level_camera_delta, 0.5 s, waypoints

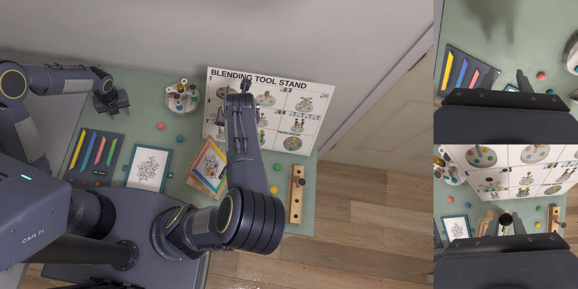R 65 850 401, 5 97 25, 99 0 -17, 28. L -358 1011 524, 0 100 0, 96 0 28, 48. Base. Camera 1105, 0 93 37, 100 0 0

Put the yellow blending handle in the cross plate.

R368495634501500500495 L500500500 B500500500
